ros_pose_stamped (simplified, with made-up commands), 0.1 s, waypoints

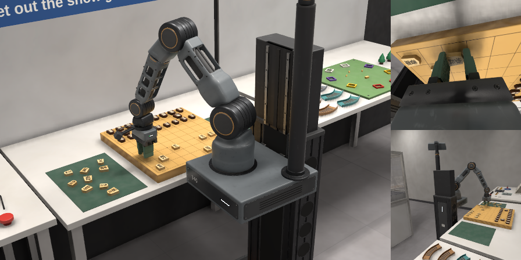R 197 -361 62, 0 0 -100, 6 -100 -1, 29. Base. Camera 946 1176 968, -48 -76 -44, -84 55 -3
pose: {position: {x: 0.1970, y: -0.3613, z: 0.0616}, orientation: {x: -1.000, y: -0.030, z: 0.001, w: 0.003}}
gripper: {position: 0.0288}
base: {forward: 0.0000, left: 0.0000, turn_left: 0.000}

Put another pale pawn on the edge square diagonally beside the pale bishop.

pose: {position: {x: 0.1971, y: -0.3614, z: 0.0498}, orientation: {x: -1.000, y: -0.031, z: 0.002, w: 0.001}}
gripper: {position: 0.0218}
base: {forward: 0.0004, left: 0.0000, turn_left: 0.000}
